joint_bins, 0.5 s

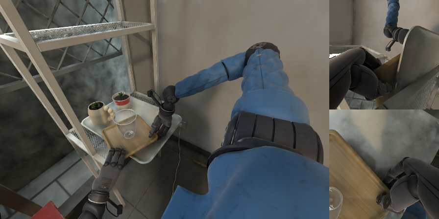R joints 7 100 -19 123 88 -49 129, 433 -385 737, 20 72 -66, -1 -68 -74, 5, tips 17 34 123, 25 58 124, 6 55 125, -13 55 122. L joints 63 -1 -104 63 -119 -53 143, 492 -235 734, 58 -81 -11, 33 35 -88, 3, tips 17 -38 124, 25 -61 125, 6 -53 124, -13 -52 120. Torso joints 198. Camera 172 -75 1209, 42 -66 -62, -85 -53 0

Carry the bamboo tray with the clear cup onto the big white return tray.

121 117 134 124 119 123 128 0 128 128 128 128 128 128 128 128 128 128 127 127 118 124 138 114 108 127 139 0 128 128 128 128 128 128 128 128 128 128 128 128 128
